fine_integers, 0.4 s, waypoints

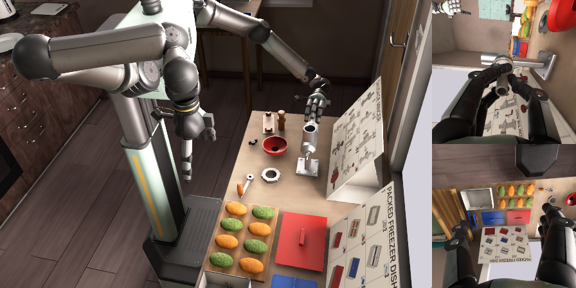R 310 -453 475, 0 0 -100, 0 100 0, 126, tips 0 -75 145, 23 74 147, 0 74 147, -23 74 147. L 563 126 141, -9 -100 2, 0 -2 -100, 13, tips 0 14 146, 23 4 143, 0 -17 148, -23 5 144. Base. Camera 613 -1110 1154, -26 69 -67, 96 25 -11
31000,-45295,47479,15,-31396,-17,12610,0,-7530,14509,2303,7362,14674,0,7363,14674,-2303,7363,14674,56295,12562,14140,-938,-21502,22031,1304,0,1351,14581,2303,416,14343,0,-1724,14777,-2303,481,14364,0,0,0

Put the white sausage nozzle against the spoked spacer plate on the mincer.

31024,-45323,47464,15,-31406,-11,12610,0,-7528,14510,2303,7360,14675,0,7360,14675,-2303,7360,14675,56231,11623,14136,-870,-21608,22000,18,0,201,14136,2303,351,14413,0,330,13910,-2303,428,14349,-4,-1,5
